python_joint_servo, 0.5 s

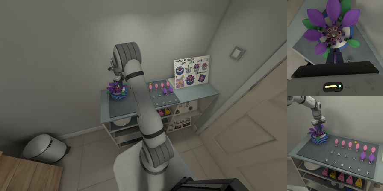R joints 5 39 86 1 55 136, 668 -54 144, 1 1 -100, 62 -79 0, 7. Torso joints 513. Camera -8 110 723, 58 -35 -73, -51 -86 0
arm.servo_j([0.093, 0.687, 1.493, 0.015, 0.952, 2.375])
arm.gripper.move(0.007)
torso.move(0.513)

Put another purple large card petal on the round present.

arm.servo_j([0.072, 0.722, 1.468, 0.013, 0.944, 2.497])
arm.gripper.move(0.000)
